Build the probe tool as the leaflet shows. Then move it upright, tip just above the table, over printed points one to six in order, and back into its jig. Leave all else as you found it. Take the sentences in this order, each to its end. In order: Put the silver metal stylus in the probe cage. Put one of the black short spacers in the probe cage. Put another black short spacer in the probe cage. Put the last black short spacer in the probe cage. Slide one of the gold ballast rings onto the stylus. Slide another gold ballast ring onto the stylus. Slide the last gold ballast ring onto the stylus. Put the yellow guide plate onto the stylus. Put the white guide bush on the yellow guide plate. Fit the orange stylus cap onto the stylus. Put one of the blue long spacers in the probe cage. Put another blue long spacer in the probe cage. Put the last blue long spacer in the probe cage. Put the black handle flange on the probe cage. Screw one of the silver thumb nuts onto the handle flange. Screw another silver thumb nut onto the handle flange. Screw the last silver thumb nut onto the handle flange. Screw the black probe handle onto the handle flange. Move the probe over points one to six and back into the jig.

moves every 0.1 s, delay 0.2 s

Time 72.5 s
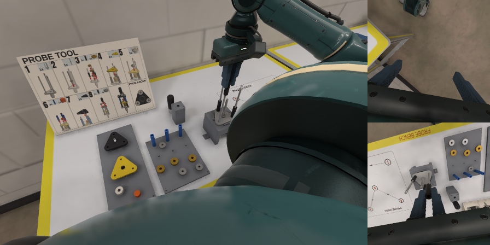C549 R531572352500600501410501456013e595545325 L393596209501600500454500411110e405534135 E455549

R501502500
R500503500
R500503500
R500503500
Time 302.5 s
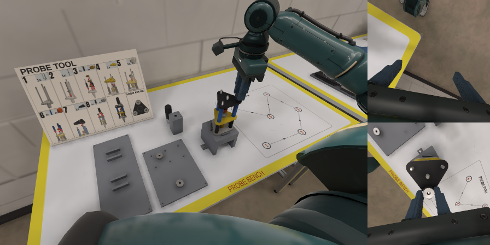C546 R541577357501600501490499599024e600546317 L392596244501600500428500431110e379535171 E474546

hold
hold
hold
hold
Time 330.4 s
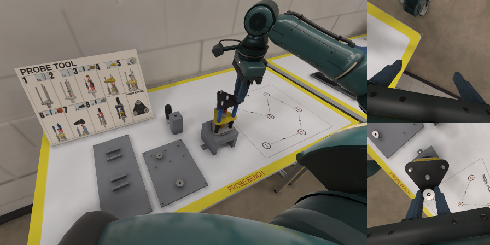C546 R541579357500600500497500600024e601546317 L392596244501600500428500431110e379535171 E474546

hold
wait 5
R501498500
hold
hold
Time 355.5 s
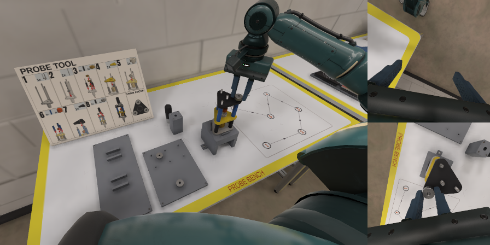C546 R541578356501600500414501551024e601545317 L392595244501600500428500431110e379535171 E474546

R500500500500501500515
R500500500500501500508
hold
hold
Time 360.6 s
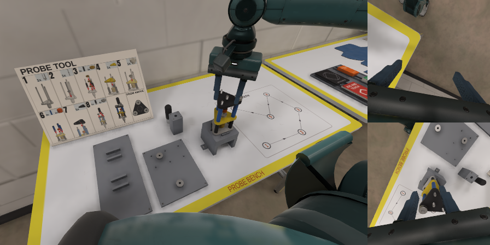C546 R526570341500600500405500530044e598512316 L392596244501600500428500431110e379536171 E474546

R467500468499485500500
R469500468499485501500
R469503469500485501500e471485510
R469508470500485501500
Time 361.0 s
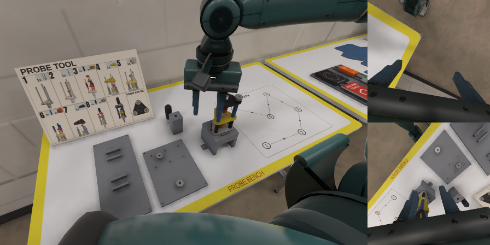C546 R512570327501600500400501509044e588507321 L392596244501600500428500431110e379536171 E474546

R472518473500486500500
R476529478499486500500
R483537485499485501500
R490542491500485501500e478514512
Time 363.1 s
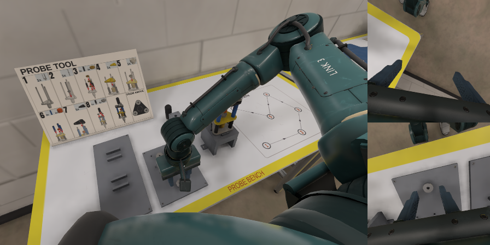C546 R496624310500600500410500457044e554529337 L392596244501600500428500431110e379536171 E474546

R501511499e502513500
R500512499 Le500499500
R500512500e503516500
R499509501 Le500494501
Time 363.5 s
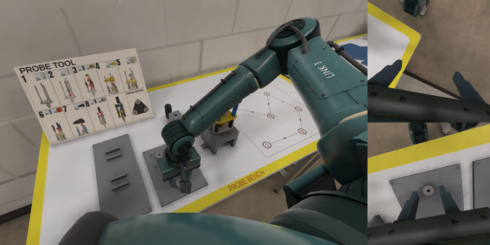C546 R497626310500600500410500457044e554531337 L392595244501600500428500431110e379536171 E474546

R501508500
hold
hold
hold
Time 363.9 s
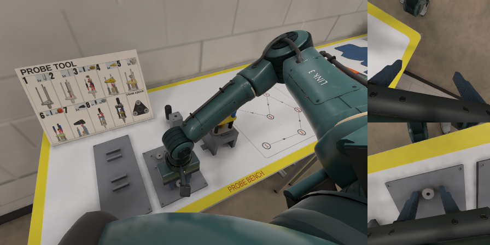C546 R496632310500600500410500457044e554537337 L392596244501600500428500431110e379536171 E474546

R500500500500500501460
R500500500500500501460
R500500500500500500460
R500500500500500499465
hold
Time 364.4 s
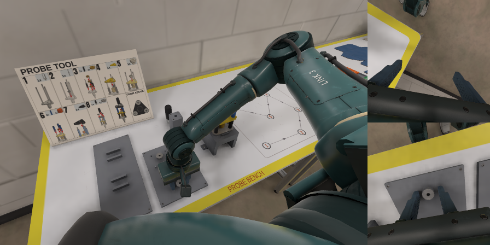C546 R496632310500600500410500457039e555537337 L392596244501600500428500431110e379536171 E474546

hold
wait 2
R500496500
R500492501
R500485501
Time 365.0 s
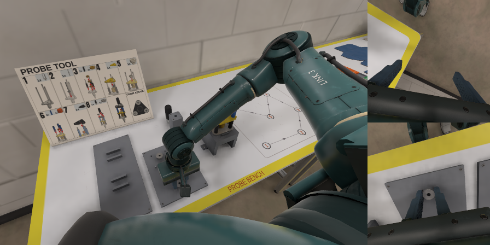C546 R496632310500600500410500457024e554537337 L392596244501600500428500431110e379536171 E474546

R500478500
R499471499
R499466499
R499461500500500500500
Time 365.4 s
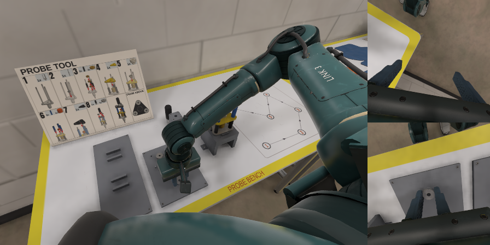C546 R496626311500600500410500457024e556533337 L392596244501600500428500431110e379536171 E474546

R500458500
R500456500
R500456500e510474493
R501457500
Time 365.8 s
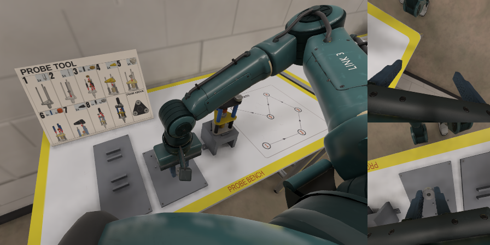C546 R496612310500600500410500457024e561524336 L392596244501600500428500431110e379536171 E474546

R501458501
R500457501
R500458501
R505460506e513482491
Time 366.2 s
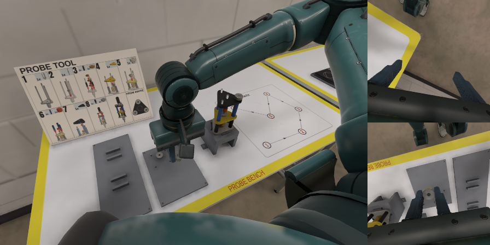C546 R497590311500600500410500457024e566514333 L392595244501600500428500431110e379536171 E474546

R511464513
R518472521
R523482528
R526491532
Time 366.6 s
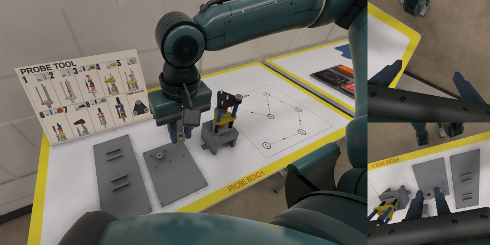C546 R499573313500600500410500457024e572507329 L392596244501600500428500431110e379536171 E474546

R528498533
R528501533
R528501533e522509490
R527500534
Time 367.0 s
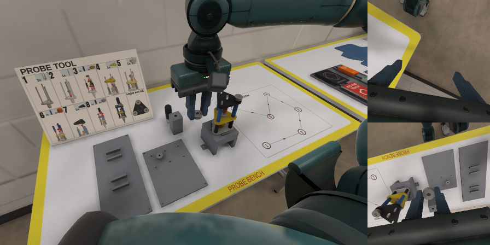C546 R508568324500600500410500457024e584511325 L392596244501600500428500431110e379536171 E474546

R526499534
R525501532
R523502528
R517508520
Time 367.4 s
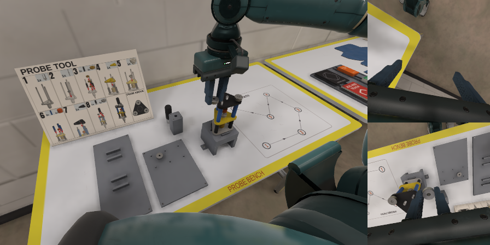C546 R520568339500600500410500457024e593516321 L392596244501600500428500431110e379536171 E474546

R510514512
R504514505
R501510500
R500505499
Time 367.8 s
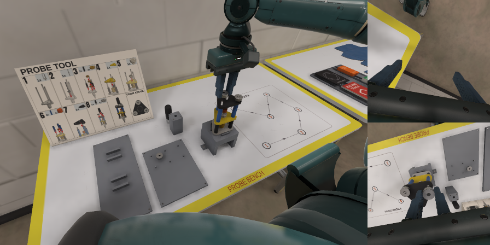C546 R528571350500600500410500457024e596519320 L392596244501600500428500431110e379536171 E474546

hold
hold
hold
R500500499
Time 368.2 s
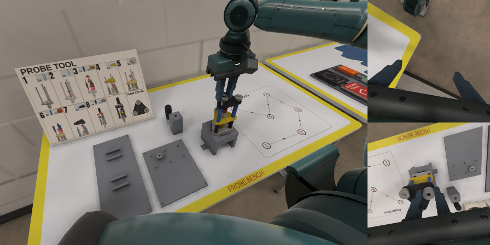C546 R529574350500600500410500457024e597520320 L392596244501600500428500431110e379536171 E474546

R499501499501499500500
R499502499
R500502500
R500502500
R500502500
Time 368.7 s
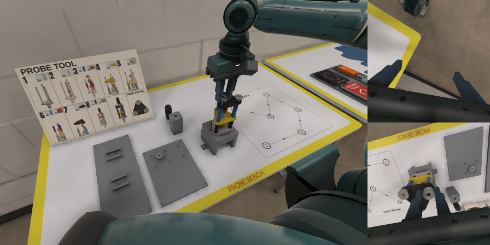C546 R528575350500600501410501456024e597521320 L392596244501600500428500431110e379536171 E474546

R500502500
hold
R500501500
R500502499
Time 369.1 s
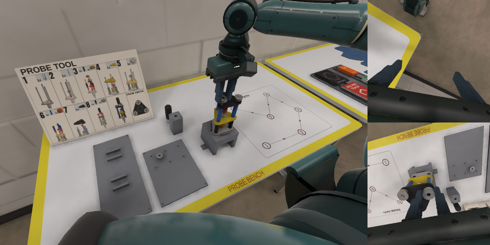C546 R528576350500600501410501456024e597521320 L392596244501600500428500431110e379536171 E474546

hold
R500501500
R500501500
R500501500
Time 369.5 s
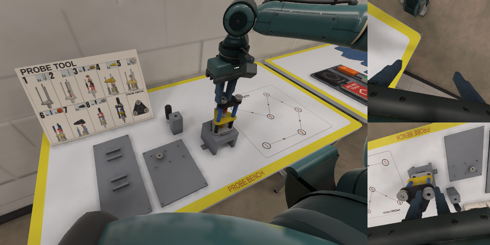C546 R528576350500600501410501456024e597521320 L392596244501600500428500431110e379536171 E474546

R500501500
R500501500
R500502500
hold
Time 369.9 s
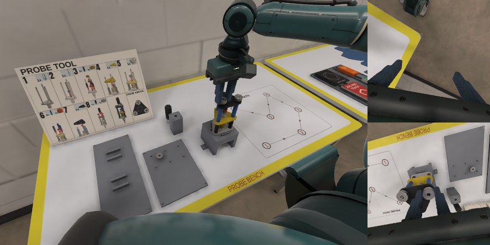C546 R528577350500600501410501456024e597521320 L392596244501600500428500431110e379536171 E474546

R500502500
hold
R500501500
hold
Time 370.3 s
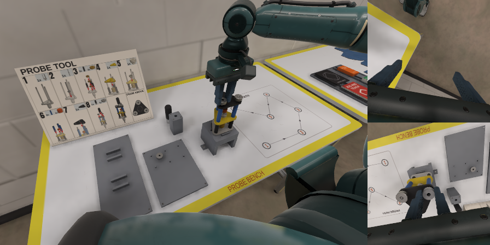C546 R528578350500600501410501456024e597521320 L392596244501600500428500431110e379536171 E474546

R500501500
R500502500
hold
R500500500
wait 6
R500500500499501500500
R500500501499506500500
R500500501500514500500
R500500501500526500500
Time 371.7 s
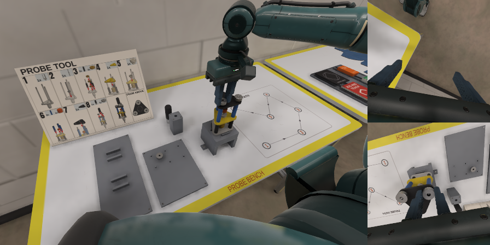C546 R528578350500600501410500457024e597522320 L392596244501600500428500431110e379536171 E474546

R500500501500537500500
R500500501500546500500
R500500501501550500500e501497499
R500500501501552500500
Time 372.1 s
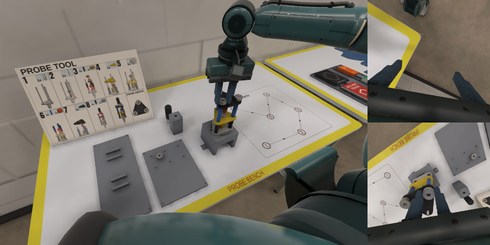C546 R528578350500600500400500492024e597522320 L392596244501600500428500431110e379536171 E474546

R500500500500553500500
R500500500500553500500e500497499
R500500500500552500500
R500500500500548500500
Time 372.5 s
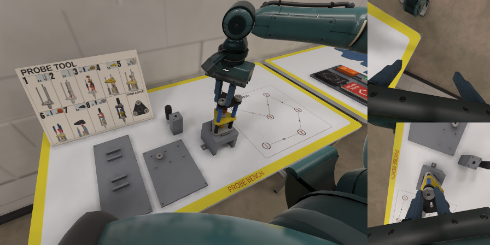C546 R528578350501600500422500563024e597522320 L392596244501600500428500431110e379536171 E474546

R500500500500542500500
R500500500500532500500
R500500500500521500500
R500500500500510500500
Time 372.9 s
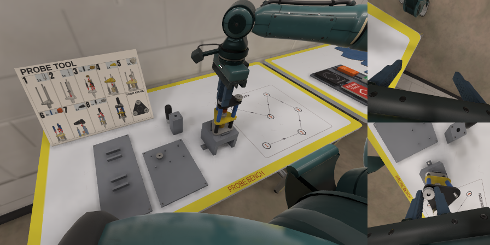C546 R527578350500600500475501597024e597520320 L392596244501600500428500431110e379536171 E474546

hold
hold
R500500500500500500515
R500500500500500500506
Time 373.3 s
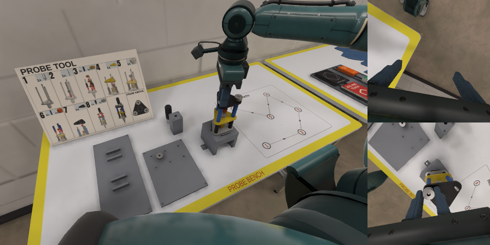C546 R527578351500600499501501600024e597521320 L392596244501600500428500431110e379536171 E474546

hold
hold
R500500500500499500500
R500500500500494500500e500497499
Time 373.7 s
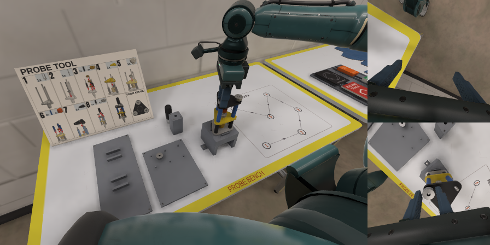C546 R527578351500600499501501600030e597521320 L392596244501600500428500431110e379536171 E474546

R500500500500486500500
R500500500500474500500
R500500500500464500500
R501500500500456500500
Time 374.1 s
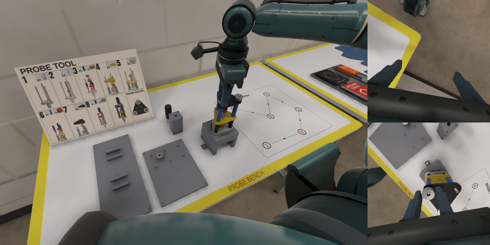C546 R527577351501600500491500600030e596520320 L392596244501600500428500431110e379536171 E474546

R500500500500451500500e500499500
R500500500500448500500
R500500500500448500500
R500501500500449500500
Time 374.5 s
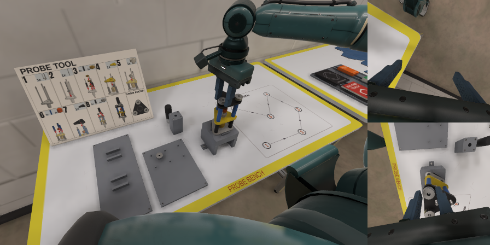C546 R528577350501600500442500582030e597520320 L392596244501600500428500431110e379535171 E474546

R500500500500449500500e500500500
R500500500500448500500
R500500500500448500500
R500500500500448500500
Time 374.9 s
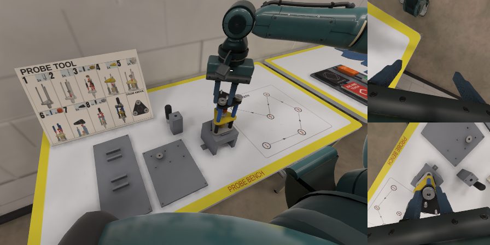C546 R528578350500600500400500509030e597522320 L392596244501600500428500431110e379536171 E474546

R500500501500448500500e500500500
R500500500500449500500
R500500500500449500500
R500500500500448500500e500500500
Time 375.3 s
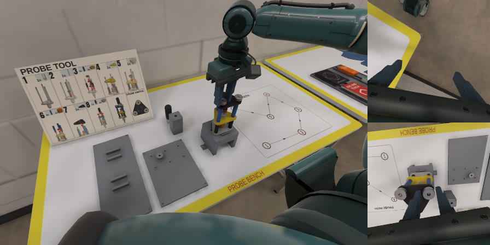C546 R528578350500600501423500437030e597522320 L392596244501600500428500431110e379536171 E474546

R501500500500448500500
R500499500501449500500
R500500500501449500500
R500500500500448500500e500499500
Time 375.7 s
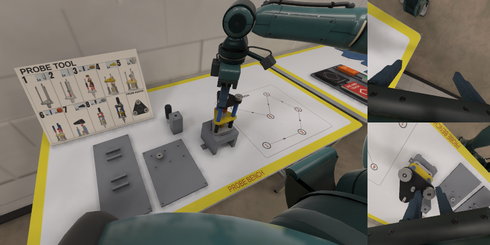C546 R529577351499600500488500401030e597522320 L392596244501600500428500431110e379536171 E474546

R500501500500448500500
R500500500500449500500
R500500499500449500500
R500500500500448500500e500499500
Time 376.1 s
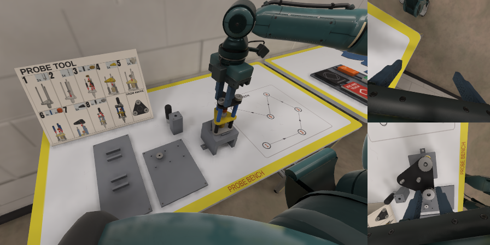C546 R529578351499600500552501415030e597523320 L392596244501600500428500431110e379536171 E474546

R499500500500448500500
R499499500500448500500
R500500500500449500500
R501500500500453500500
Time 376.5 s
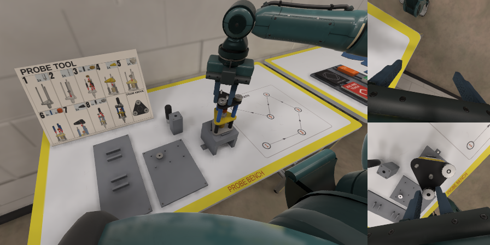C546 R528578351499600499599501484030e597524320 L392596244501600500428500431110e379536171 E474546

R500500500500459500500e501499499
R500500500500469500500
R500500500500480500500
R500500500500490501500
